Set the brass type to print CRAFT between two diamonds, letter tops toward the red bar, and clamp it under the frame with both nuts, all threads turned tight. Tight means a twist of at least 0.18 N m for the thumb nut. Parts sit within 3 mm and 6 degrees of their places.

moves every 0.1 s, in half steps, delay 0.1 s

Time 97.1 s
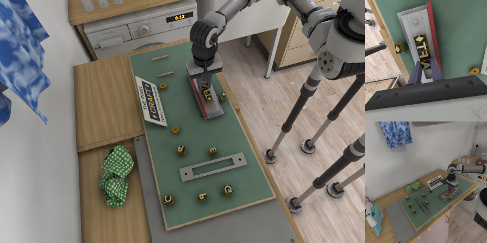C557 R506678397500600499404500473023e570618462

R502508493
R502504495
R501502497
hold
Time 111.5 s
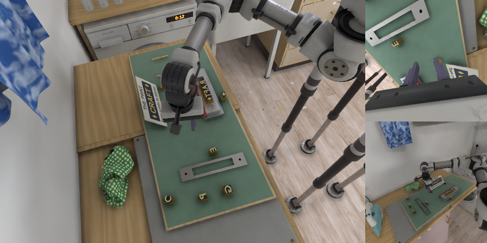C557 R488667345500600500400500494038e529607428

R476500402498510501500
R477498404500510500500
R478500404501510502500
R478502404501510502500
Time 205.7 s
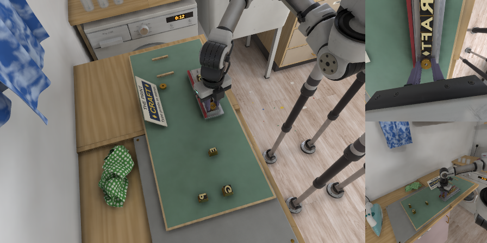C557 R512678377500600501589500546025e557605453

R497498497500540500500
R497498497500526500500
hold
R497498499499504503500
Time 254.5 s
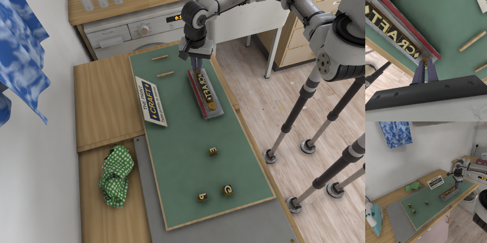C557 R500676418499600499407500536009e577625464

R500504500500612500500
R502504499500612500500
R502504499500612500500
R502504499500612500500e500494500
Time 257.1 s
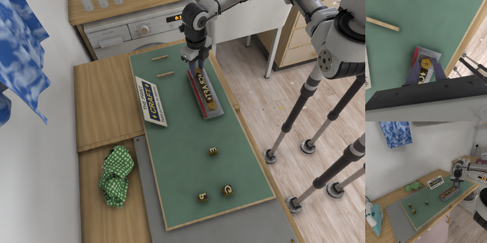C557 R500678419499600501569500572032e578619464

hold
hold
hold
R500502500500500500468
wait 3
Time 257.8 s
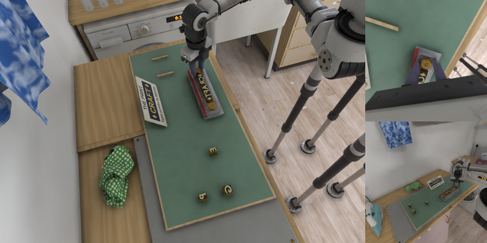C557 R500678419499600501569500572026e578619464

hold
hold
R500500500500516500500
R500500500500530500500
R500502500500538500500
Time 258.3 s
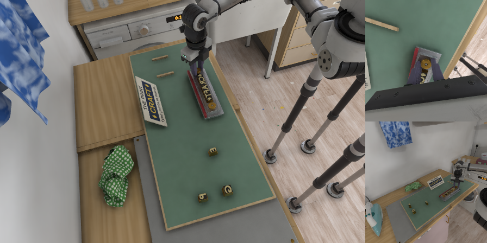C557 R500678419499600501572500569025e578619464

R500502500500540500500
R502502499500540500500
R502500499500538500500
R502502499500538500500
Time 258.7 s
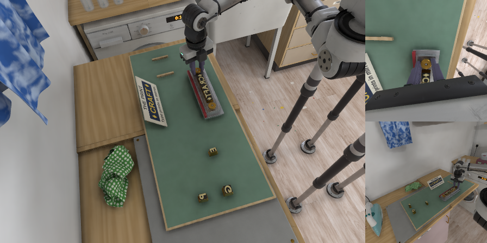C557 R500678419499600501588500547025e578618464

R502502499500536500500
R500502500500524500500
hold
hold
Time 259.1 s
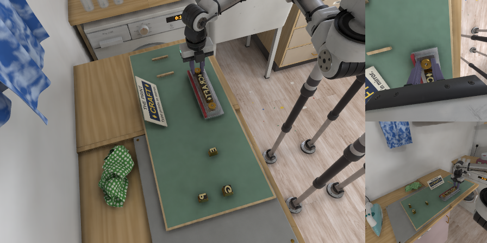C557 R500678419500600501597500525025e578617464

R500502500500514500500
R500502500500528500500
R500500500500536500500
R500500500500536500500
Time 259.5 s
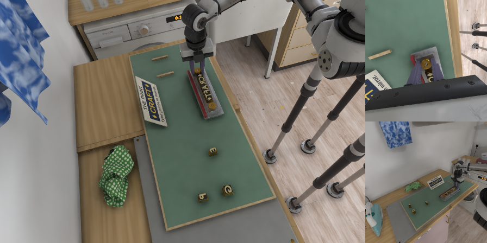C557 R500678419500600501599500515025e578616464

R500500500500538500500e502502499
R500498500500538500500
R500500500500538500500
R500500500500534500500
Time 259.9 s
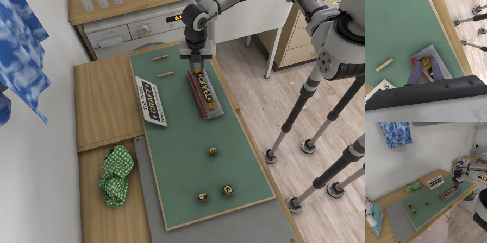C557 R500678419500600501599500489025e578616464

R500500500500522500500
hold
hold
R500500500500502500515
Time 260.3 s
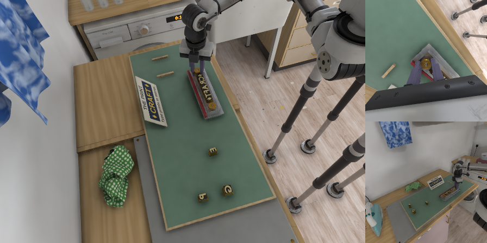C557 R500678419501600501596500474025e578615464

R500500500500502500505
hold
hold
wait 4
R500500500500496500500
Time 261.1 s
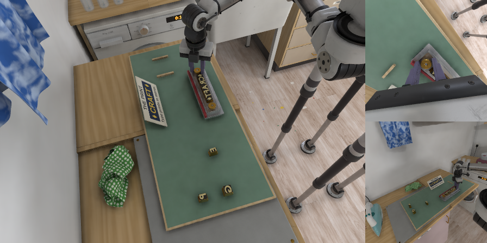C557 R500678419501600501596500473030e578615464

R500498500500472500500
R500498500500444500500
R500500500500430500500
R501500502500432500500
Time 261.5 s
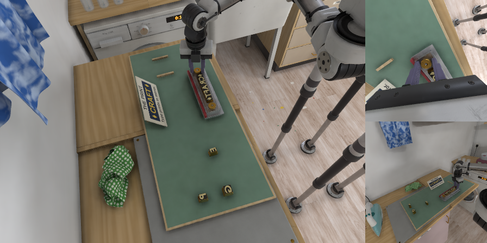C557 R500678419500600501600500498030e578616464

R501500502500456500500
R500500500500482500500
hold
R500500500500500500470
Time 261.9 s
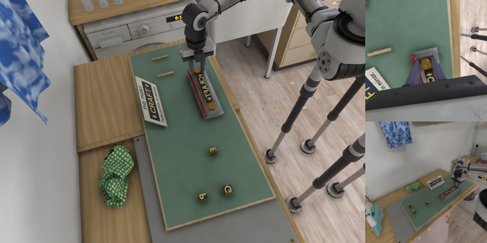C557 R500678419500600501597500525030e578617464

hold
hold
hold
R500500500
hold
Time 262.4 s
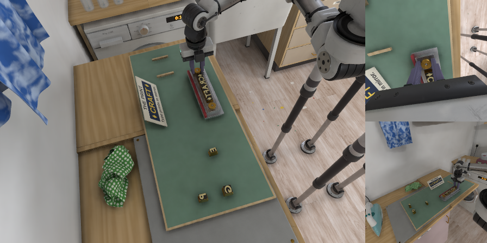C557 R500678419500600501597500524025e578617464

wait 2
R500500500500514500500
R500500500500530500500
R500500500500538500500
R500500500500540500500
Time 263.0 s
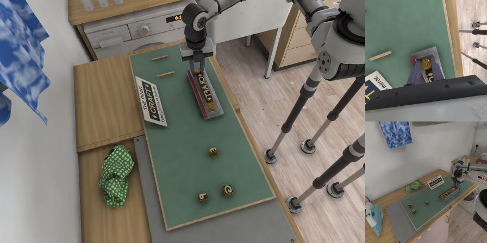C557 R500678419500600501599500512025e578616464

R500500500500540500500e501500502
R500500500500538500500
R499500498500524500500
hold
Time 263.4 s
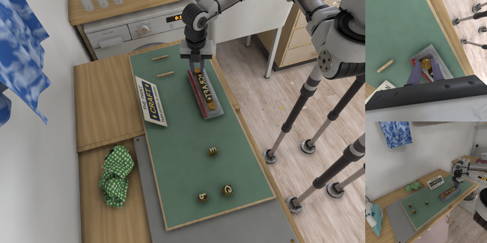C557 R500678419500600501599500487025e578616464

R500500500
hold
R500500500498504501500
R500500500498514501500
R500500500500524500500
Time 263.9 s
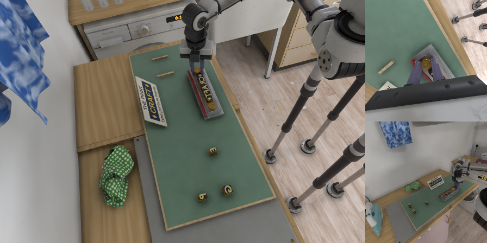C557 R500678419500600501599500484025e578616464

R500502500500522500500
hold
hold
hold
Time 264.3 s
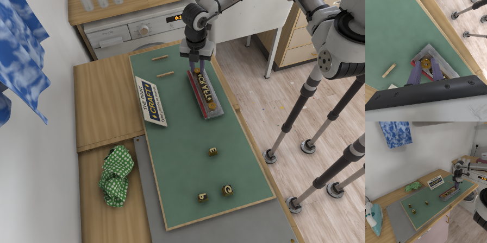C557 R500678419500600501596500473025e578615464

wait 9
R500502500500500500514
R500502500500500500506
hold
hold
hold
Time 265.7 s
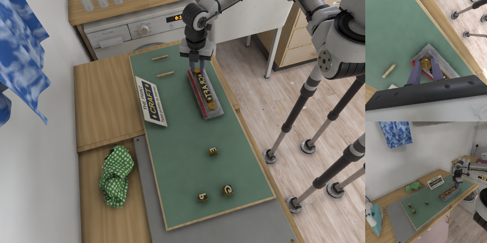C557 R500678419500600501596500473030e578615464

hold
R500498500
R498488501
R497476499
R499464498500500500505
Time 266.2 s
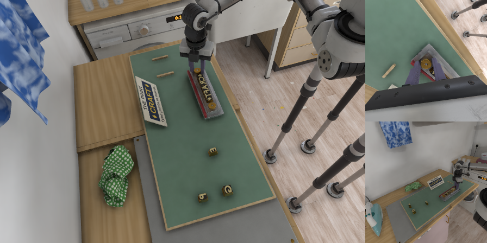C557 R500678419500600501596500473031e578615464

R501454502500500500531
R508442504502492499500
R515432501502482499540
R527428499500474500537
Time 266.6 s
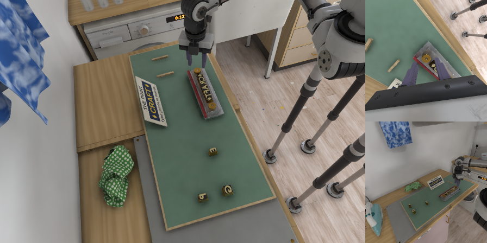C557 R501668419500600501597500475049e579610463

R540430499500470500540
R547436496499468498528e535488502
R543444491499466498518
R536456489499468498500
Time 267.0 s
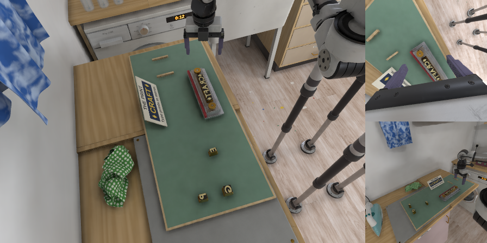C557 R508654419500600501600500495106e586605463

R533464490500468500500
R528470494500468500500
R520476497500468500500
R512486498499478498500
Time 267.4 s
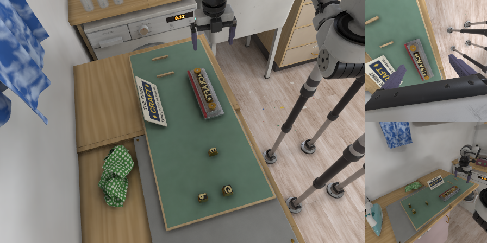C557 R515646417499600501598500518110e590604463

hold
R500498500
R501500502500500500500
hold
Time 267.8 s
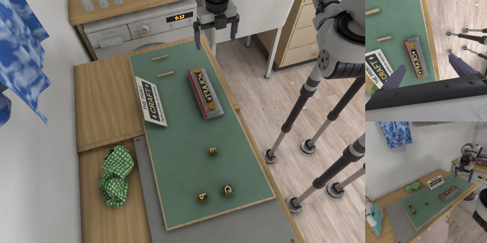C557 R516644416500600501596500528110e590605464

R500500500
hold
hold
hold
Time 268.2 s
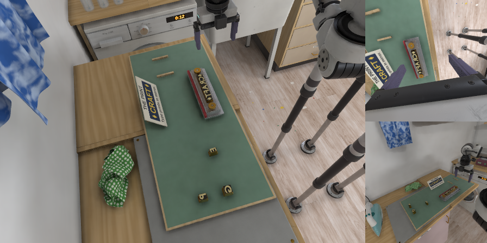C557 R516644417500600501596500528110e590605464

hold
hold
hold
hold
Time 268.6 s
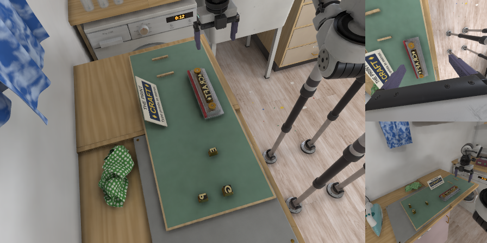C557 R516644417500600501596500528110e590605464

hold
hold
hold
hold
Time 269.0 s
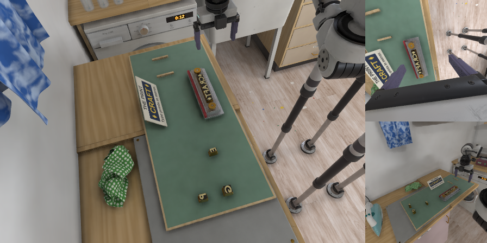C557 R516644417500600501596500528110e590605464

done
